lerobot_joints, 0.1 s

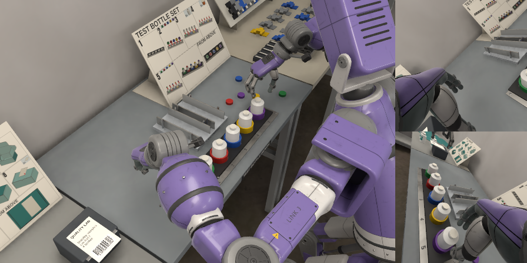R joints 91 73 -57 133 83 -62 9, 415 -172 112, 0 0 -100, 65 76 0, 46, tips 15 16 124, 24 77 126, 6 77 125, -10 40 65. L joints 125 91 -86 121 -95 62 -164, 451 346 152, 0 0 -100, -96 27 0, 80, tips 15 1 124, 24 -94 126, 6 -94 125, -10 -40 66. Torso joints 398. Base. Camera -17 792 922, 42 -58 -70, -81 -58 -1
{"right_j1.pos": 90.7, "right_j2.pos": 73.4, "right_j3.pos": -57.4, "right_j4.pos": 133.0, "right_j5.pos": 82.6, "right_j6.pos": -62.5, "right_j7.pos": 8.8, "right_grip.pos": 48, "right_thumb_x.pos": 14.5, "right_thumb_y.pos": 15.9, "right_thumb_z.pos": 124.4, "right_index_x.pos": 24.0, "right_index_y.pos": 77.2, "right_index_z.pos": 125.5, "right_middle_x.pos": 6.4, "right_middle_y.pos": 77.2, "right_middle_z.pos": 125.2, "right_ring_x.pos": -9.9, "right_ring_y.pos": 40.1, "right_ring_z.pos": 65.3, "left_j1.pos": 124.5, "left_j2.pos": 91.4, "left_j3.pos": -86.4, "left_j4.pos": 121.2, "left_j5.pos": -95.3, "left_j6.pos": 62.4, "left_j7.pos": -163.6, "left_grip.pos": 83, "left_thumb_x.pos": 15.2, "left_thumb_y.pos": 0.6, "left_thumb_z.pos": 124.2, "left_index_x.pos": 24.0, "left_index_y.pos": -93.7, "left_index_z.pos": 125.7, "left_middle_x.pos": 6.1, "left_middle_y.pos": -94.2, "left_middle_z.pos": 125.4, "left_ring_x.pos": -9.9, "left_ring_y.pos": -39.8, "left_ring_z.pos": 65.7, "t1.pos": 398.4, "forward.pos": 0.0, "left.pos": 0.0, "turn_left.pos": 0.0}

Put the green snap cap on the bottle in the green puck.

{"right_j1.pos": 88.4, "right_j2.pos": 81.0, "right_j3.pos": -56.2, "right_j4.pos": 132.5, "right_j5.pos": 86.7, "right_j6.pos": -58.7, "right_j7.pos": 3.9, "right_grip.pos": 48, "right_thumb_x.pos": 14.6, "right_thumb_y.pos": 15.4, "right_thumb_z.pos": 124.0, "right_index_x.pos": 24.0, "right_index_y.pos": 77.7, "right_index_z.pos": 125.1, "right_middle_x.pos": 6.3, "right_middle_y.pos": 77.5, "right_middle_z.pos": 125.1, "right_ring_x.pos": -9.9, "right_ring_y.pos": 40.1, "right_ring_z.pos": 65.8, "left_j1.pos": 124.5, "left_j2.pos": 91.4, "left_j3.pos": -86.4, "left_j4.pos": 121.3, "left_j5.pos": -95.3, "left_j6.pos": 62.5, "left_j7.pos": -163.6, "left_grip.pos": 82, "left_thumb_x.pos": 15.2, "left_thumb_y.pos": 0.5, "left_thumb_z.pos": 124.3, "left_index_x.pos": 23.9, "left_index_y.pos": -93.0, "left_index_z.pos": 125.6, "left_middle_x.pos": 6.1, "left_middle_y.pos": -94.4, "left_middle_z.pos": 125.4, "left_ring_x.pos": -9.9, "left_ring_y.pos": -39.8, "left_ring_z.pos": 65.8, "t1.pos": 398.4, "forward.pos": -0.2, "left.pos": 0.2, "turn_left.pos": 0.0}
